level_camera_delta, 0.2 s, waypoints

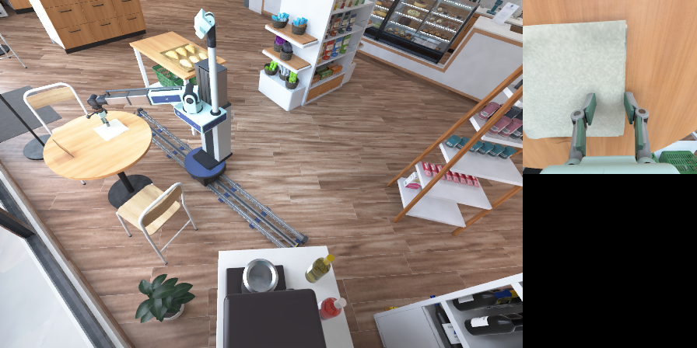R -1171 1396 1538, 0 100 0, -79 0 62, 47. Base. Camera 1411, 8 78 62, 99 -11 0

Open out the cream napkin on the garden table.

R479501544501503501499
